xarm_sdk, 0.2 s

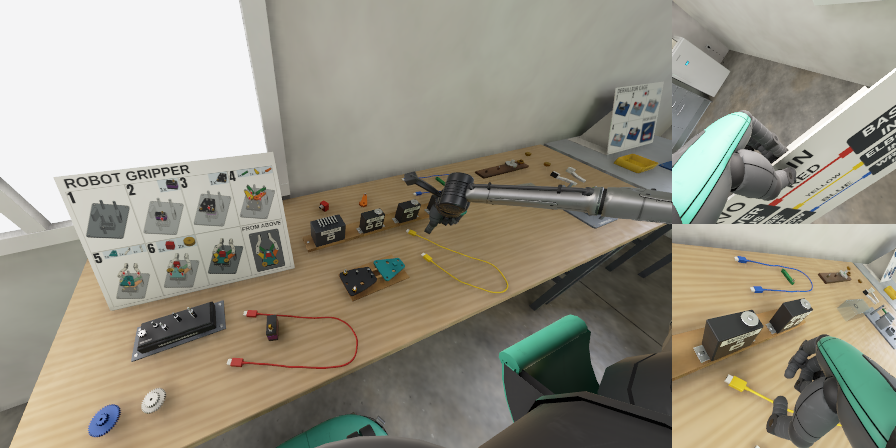R 456 -486 61, 6 4 -100, 51 -86 0, 13, tips 18 27 106, 18 67 107, 7 43 74, -10 40 66, -22 40 59. L 104 623 380, -7 -13 -99, -45 -88 15, 0, tips 14 -38 124, 19 -51 125, 4 -51 124, -13 -50 122, -27 -54 109. Base. Camera 111 -32 534, 66 -29 -69, -38 -93 3
right.set_servo_cartesian([455.9, -485.8, 61.1, -179.7, -4.4, 30.5])
right.set_gripper_position(112)
right.move_thumb(17.6, 27.5, 106.4)
right.move_index(17.7, 66.7, 107.3)
right.move_middle(6.6, 43.5, 74.4)
right.move_ring(-10.2, 40.3, 65.9)
right.move_little(-21.9, 39.7, 58.7)
left.set_servo_cartesian([104.3, 623.2, 380.0, 171.3, -0.1, -27.1])
left.set_gripper_position(0)
left.move_thumb(14.1, -38.3, 124.0)
left.move_index(19.1, -51.3, 125.2)
left.move_middle(3.7, -51.4, 124.1)
left.move_ring(-12.6, -50.1, 121.5)
left.move_little(-27.2, -53.8, 108.8)
base.move(0.0, 0.0, 0.0)

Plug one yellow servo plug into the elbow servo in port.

right.set_servo_cartesian([467.5, -480.4, 42.2, -179.6, -5.2, 24.6])
right.set_gripper_position(114)
right.move_thumb(17.5, 27.6, 106.6)
right.move_index(17.0, 66.5, 107.5)
right.move_middle(6.6, 43.6, 73.7)
right.move_ring(-10.3, 40.6, 66.0)
right.move_little(-21.4, 39.8, 58.5)
left.set_servo_cartesian([104.3, 622.9, 381.3, 171.3, 0.0, -27.1])
left.move_thumb(16.2, -55.8, 117.0)
left.move_index(19.5, -37.6, 119.3)
left.move_middle(4.0, -48.9, 122.7)
left.move_ring(-12.2, -48.1, 120.7)
left.move_little(-27.2, -53.7, 108.8)
